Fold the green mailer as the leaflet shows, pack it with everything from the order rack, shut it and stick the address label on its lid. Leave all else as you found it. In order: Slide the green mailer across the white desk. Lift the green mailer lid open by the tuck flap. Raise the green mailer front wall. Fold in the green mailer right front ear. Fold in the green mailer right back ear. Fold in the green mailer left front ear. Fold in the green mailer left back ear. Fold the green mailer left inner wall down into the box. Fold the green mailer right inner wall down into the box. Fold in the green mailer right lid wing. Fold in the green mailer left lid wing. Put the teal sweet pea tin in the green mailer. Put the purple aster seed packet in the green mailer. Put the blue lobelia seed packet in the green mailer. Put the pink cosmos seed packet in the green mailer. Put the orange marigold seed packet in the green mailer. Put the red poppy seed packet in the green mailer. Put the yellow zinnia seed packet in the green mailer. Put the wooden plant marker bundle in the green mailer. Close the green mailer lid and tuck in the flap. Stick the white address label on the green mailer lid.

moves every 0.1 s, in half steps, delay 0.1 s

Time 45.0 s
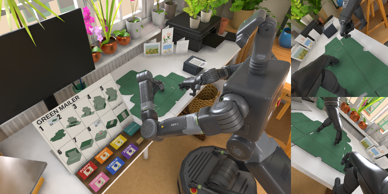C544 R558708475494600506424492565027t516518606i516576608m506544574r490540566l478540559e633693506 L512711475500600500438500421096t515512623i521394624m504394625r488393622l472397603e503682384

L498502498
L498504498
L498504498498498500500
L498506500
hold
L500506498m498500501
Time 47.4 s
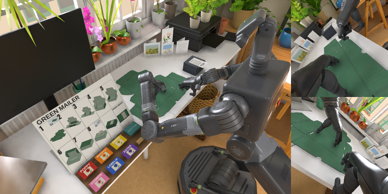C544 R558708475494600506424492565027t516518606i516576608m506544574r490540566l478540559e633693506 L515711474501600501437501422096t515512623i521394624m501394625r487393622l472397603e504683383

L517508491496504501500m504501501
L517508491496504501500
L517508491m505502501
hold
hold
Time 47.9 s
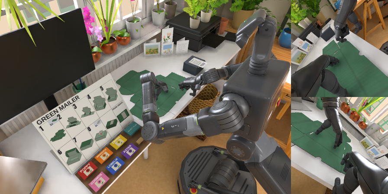C544 R558708475494600506424492565027t516518606i516576608m506544574r490540566l478540559e633693506 L518711473501600501436501424096t515512623i521394624m503393625r488393622l472397603e504684382

hold
L499500496m503503501
L496492499496502503500
L488492502502500510500
L483494507509498517500
L481498507513496520500m498499500
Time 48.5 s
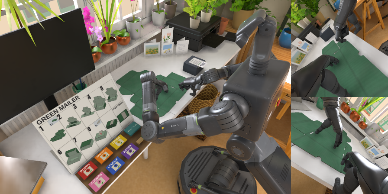C544 R558708475494600506424492565027t516518606i516576608m506544574r490540566l478540559e633693506 L517711474498600501435499424096t515512623i521394624m507395626r488393622l472397603e504683382

L483500507515496520500m497498499
L485502505513496516500
L488504504510498513500
L494506503
L498506500
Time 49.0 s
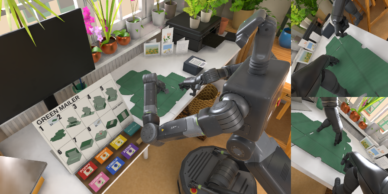C544 R558708475494600506424492565027t516518606i516576608m506544574r490540566l478540559e633693506 L512711476484598511438499422096t515512623i521394624m504393625r488393622l472397603e504684379

hold
L500504500500498500500
hold
Lm500500501
hold
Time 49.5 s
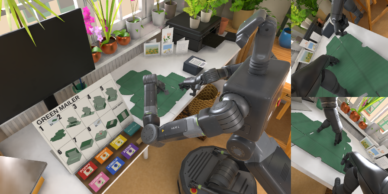C544 R558708475494600506424492565027t516518606i516576608m506544574r490540566l478540559e633693506 L512711476484598512438500422096t515512623i521394624m504394625r488393622l472397603e504685379

hold
L498500500500498500500
L498502502
Lm499500500
L500502500500500502500m499501500
Li500501500
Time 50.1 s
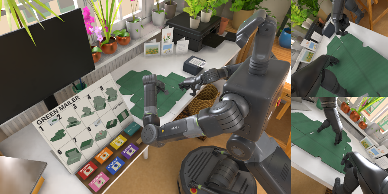C544 R558708475494600506424492565027t516518606i516576608m506544574r490540566l478540559e633693506 L512711476485598513438501421096t515512623i521394624m504393625r488393622l472397603e504685378

Li500502500
L500504498i500502500
Lt501500500i500503501
Li500506502
Li500507502
Li500508502
L500504498i499509502
Li499510503
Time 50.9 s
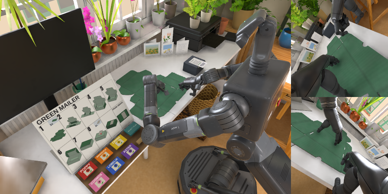C544 R558708475494600506424492565027t516518606i516576608m506544574r490540566l478540559e633693506 L512711477484598514438501421096t515513623i521396624m504394625r488393622l472397603e504685378

Lt500499501i500511503
Li500512503
L501504496
L505506493
L509506492
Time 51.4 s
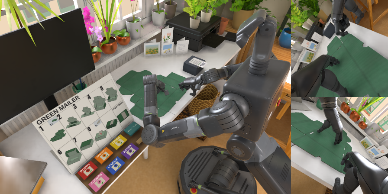C544 R558708475494600506424492565027t516518606i516576608m506544574r490540566l478540559e633693506 L512711477485598515438502421096t515512623i519401626m504394625r488393622l472397603e504685378

L511506492496502501500
L513506490496504501500
L514506489i503506501
L514506489496504503500i503504501
L515506491496504503500i504503501
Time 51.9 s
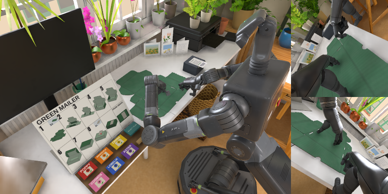C544 R558708475494600506424492565027t516518606i516576608m506544574r490540566l478540559e633693506 L515711476485598515438502422096t515512623i519405627m504394625r488393622l472397603e504686377

L515506491
L517506491496504501500i504501500
L517508491i504500500
L515506491496504501500i503499500
L513506492
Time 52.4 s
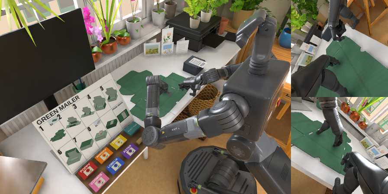C544 R558708475494600506424492565027t516518606i516576608m506544574r490540566l478540559e633693506 L518711474485598515436502423096t515512623i521404627m504394625r488393622l472397603e505686376

hold
L506504497496502503500i502500500
hold
Li502499500
hold
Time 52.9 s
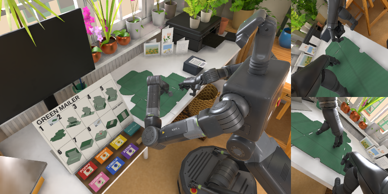C544 R558708475494600506424492565027t516518606i516576608m506544574r490540566l478540559e633693506 L518711474485598515435501424096t515512623i521403627m504394625r488393622l472397603e504686377

Li502499499
Li502499499
Li502498499
Li501500501
L504504497i501502501
Li501501500
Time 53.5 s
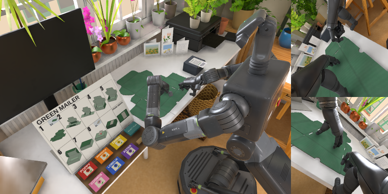C544 R558708475494600506424492565027t516518606i516576608m506544574r490540566l478540559e633693506 L519711474485598515435501424096t515512623i521402626m504394625r488393622l472397603e505686377

hold
R497500496 L500502498i501500500
R487502492e486498498 L496494503i501501501
R477506486500498500500 L491488510496500499500t500498501i500504501m500503500r500503500l500501501
R471508485500496500500 L487488518493500495500i500505501
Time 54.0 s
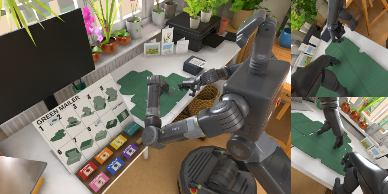C544 R556708474494600506424492565027t516518606i516576608m506544574r490540566l478540559e632693506 L518711474485598514435501424096t515512623i522401626m504394625r488393622l472397603e504686377

R471510485 L481492521491498493500t500496501i499500500m500503500r500504500l500503502
R471510485500496500500 L482496523490498491500t500495501i499496499m501500500r500503500l500502501
R473510484 L482498523490498491500t500486503i499502500m500503500r500505500l500503502
R473510486500496500500 L482498523492498491500t500497500i500499499m500504500r500503500
R473508486 L483498521492498491500t500499499i500501499m500505500r500504500l500502501
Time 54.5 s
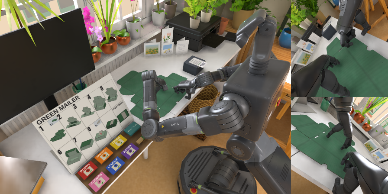C544 R549711470494600505422492562027t516518606i516576608m506544574r490540566l478540559e625694503 L514710480492600506436499423083t515500626i521405627m504399625r488401622l472401605e504682386

R471508486500496500500 L485498519493498493500m500505500
R476508488 L490502514495498495500t500490501i500505500
R487508492 L493504507t499500500i500500499m500501500
R495508497 L498506502t500502500i500499500
R500508498 L500502500500500500500t500505499
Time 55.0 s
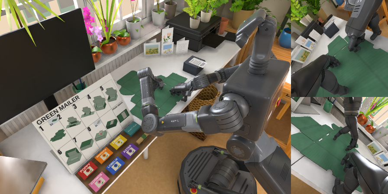C544 R544714468494600505421492561027t516518606i516576608m506544574r490540566l478540559e621695501 L511711483496600502437499423079t515499625i521406625m504404625r488403622l472403606e504680390

R500508500 Li500499500
hold
hold
R502498500
Lm500501500
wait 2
L500502498
L498506498
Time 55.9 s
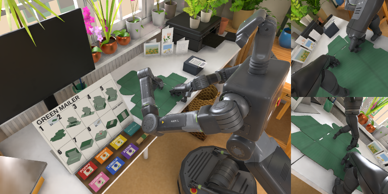C544 R544715468494600505421492561027t516518606i516576608m506544574r490540566l478540559e622695501 L511711483496600502437500423083t515502624i521404625m504404625r488403622l472403606e505680390

L498512498502498500500
L498514498
L498516498
L498518498
L498520498m500500501
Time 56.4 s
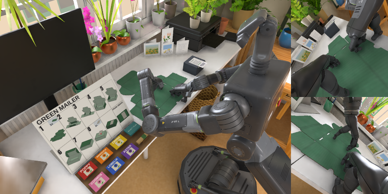C544 R544715468494600505421492561027t516518606i516576608m506544574r490540566l478540559e622695501 L511711483496600504437501422084t515503624i521405625m505405625r488403622l472403606e505681390

hold
Li500499500
Lm499499500
hold
Lm499498501
Lt500498501
Lm499498501
Li499499500
Lm498498501
R498502500 Lt500498500
R496506503498500500500 Li500501500
R494508503
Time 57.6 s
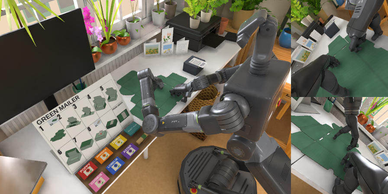C544 R544715468494600505421492561027t516518606i516576608m506544574r490540566l478540559e623695501 L511711483496600504437501422084t515503624i520404625m504405625r488403622l472403606e505681390

R495504505
Lm499497501
R500500500t501500500
Lt501497500
hold
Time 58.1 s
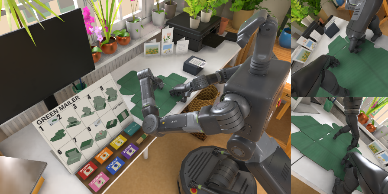C544 R543716468494600504421493561027t516518606i516576608m506544574r490540566l478540559e623695501 L511711483496600504437501422084t515503624i520404625m504405625r488403622l472403606e505681390

hold
Li501500500m498497501
Ri499501500
R498500502
R497500505
R495500505
R495500505t500499501 Lt500496501
R494500503i500499500 Lm498496501
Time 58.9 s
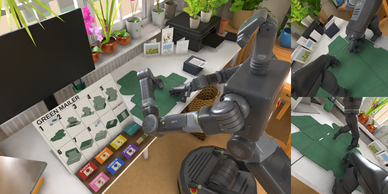C544 R543716469494600504421493561028t516518606i516577608m506544574r490540566l478540559e622695501 L511711483496600504437501422084t515503624i521404625m504404625r488403622l472403606e505681390

R497500505
R496500503
R496500503
hold
Rt500501500
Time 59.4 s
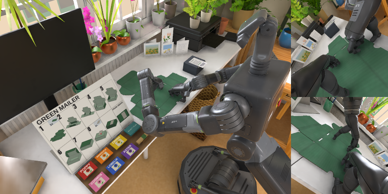C544 R542715469494600504421493561028t516516607i516576608m506544574r490540566l478540559e622695501 L511711483496600504437501422084t515502624i521404625m504404625r488403622l472403606e505681390

Rt500501499
R498502502 Lt501497501
hold
Rt500501499
hold
Rt500502500
R497500505
Rt500502499
hold
Lm499497501
R494500503
Lm500497501
Rt500502499
Lt502497500
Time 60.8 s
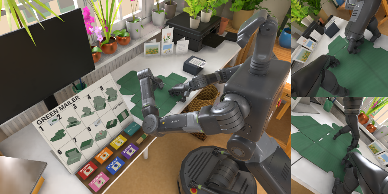C544 R542715469494600504421493561028t516517607i516576608m506544574r490540566l478540559e622695501 L511711483496600505437501422084t515502624i521404625m503403625r488403622l472403606e505681390

R497498505 Lm500498501
L499522496
R495496505 Lm500498501
hold
R494494503 L500522498
R494494503 Lm501499501
R494492503t500503498
R495492505t500503498
R495492505
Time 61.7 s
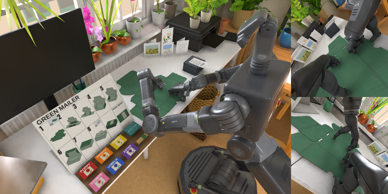C544 R542715469494600504421493561028t516517607i516576608m506544574r490540566l478540559e622695501 L511711483496600505437501422084t515502624i521404625m504403625r488403622l472403606e505681390

R495492505
hold
R494492503 Lt502497501m501499501
R494492503
R495490505t499503498 Lm501500500
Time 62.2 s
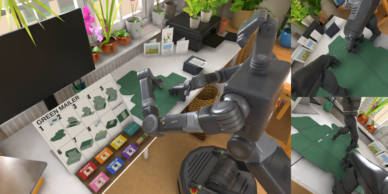C544 R542714470494600504421493561028t516517607i516576608m506544574r490540566l478540559e621695501 L511711483496600505437501422084t515502624i521404625m504403625r488403622l472403606e505681390

hold
R493492505
R494492503
Li499500500
Rt500503497 Lm501500501
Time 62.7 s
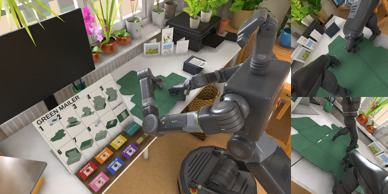C544 R542713470494600504421493561027t516517607i516576608m506544574r490540566l478540559e621695501 L511711483496600504438501422084t515502624i521404625m504403625r488403622l472403606e505681390

R493494505
hold
Li500501500
R500500498t500498501 Lm501501501
hold
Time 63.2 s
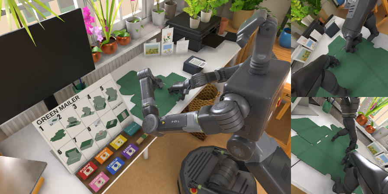C544 R541712470494600504421492561023t516521605i516576608m506544574r490540566l478540559e620694501 L511711484496600504437501422084t515503624i521404625m504403625r488403622l472403606e505681390

Rt500497502 Lt502496500
R500498500t500498501
R500494502 L499518494
R505482505 L499506492
R510472513 L496494488496498499500t501496501i500502501m500503501r500502500l500501501
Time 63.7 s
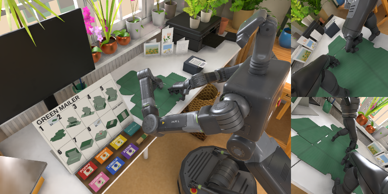C544 R541712470494600504421493561027t516517607i516576608m506544574r490540566l478540559e620694501 L510711483496600504437501422084t515502624i521404625m504403625r488403622l472403606e505681390

R510472523 L493486483498490500500
R507480531498500498500 L486480478500482502500t499497500i500504500m500504500r500503500l500503501
R503488542497502496500 L483482472500472502500m500504500r500504500l500502501
R498494551497502494500 L479486471500468502500t499496500m500504500r500505500l500503501
R495498558497502494500 L477492471501464504500i500503500m500505500r500505500
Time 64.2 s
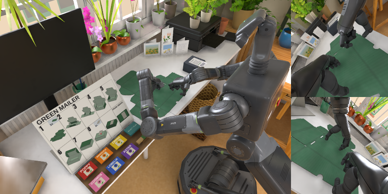C544 R543707477495600503421494562027t516517607i516576608m506544574r490540566l478540559e623691505 L507708479495600503448500414074t515497624i521409625m504408626r488407622l473408608e503681383

R495500558495502497500 L475494472501464504500t500496500i500505500m500505499r500505500l500504501
R495500558495502497500 L477494469501464504500t500497500m500505500r500504500
R497500555497502496500 L477494469500464502500t500497500i500504500m500505500r500505500l500505500
R497500555497502496500e516478522 L477492469501464504500t500496500i500505500m500505500r500504500
R497500555497502496500 L477494469499464504500m500505500r500505500l500504500
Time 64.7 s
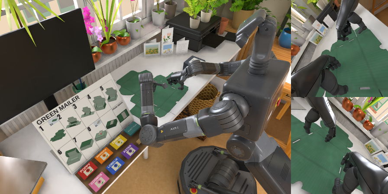C544 R541707491499600500422499563027t516517607i516576608m506544574r490540566l478540559e628687510 L501707472492600502476500403062t515492625i521415625m504415626r488415622l473415609e502683374

R495500556497502496500 L477494469501466504500t500496500i500505500m500504500r500504500l499503500
R495500556497502494500 L475494470501464504500t500496500i500505500m500505500r500505500l500505500
R497500555495502495500 L477492469500464502500t500496500i500505500m500504500r500505500l500504500
R495498556 L475492472501464504500t500496500i500505500m500505500r500505500l500505500
R495498558497502496500 L473496474499466504500t500496500i500504500m500504500r500504500
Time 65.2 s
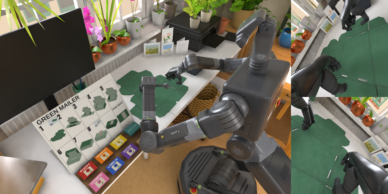C544 R540708504503600497423505564027t516517607i516576608m506544574r490540566l478540559e630683514 L495705464489599499505500400049t515486625i521423625m504423625r488422622l473421609e502684367

R495498558497502496500 L468500477499464504500t500496500i500505500m500505500r500505500l500504500
R497498557497502494500 L465500484499464504500t500496500
R499498555497502496500 L464502488501464504500t500495500i500504500m500504500r500504500l500504500
R497498555497502496500 L464502490501466504500t500495500
R498500551497502496500 L464502488499466504500t500495500i500504500m500504500r500504500l500504500
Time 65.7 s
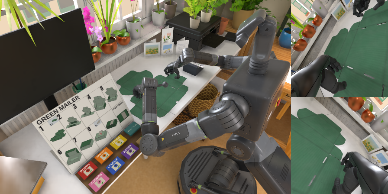C544 R539708518507600494424509565027t516517607i516576608m506544574r490540566l478540559e630680516 L487706460487599495534500406036t515480625i521429625m504429625r488429622l472427609e503685366

R498508537 L461502486499466504500t500495500
R500514522 L461502486499464504500t500493498i500504499m500502499r500504500l500504500
R500520514 L459502486501464506500t500499500i500501500m500501500r500501500l500501500
R502520512500500500500 L462502488499464506500t500496500i501504500m500505500r500504500l500504500
R502520512 L462502488499464506500m500504500
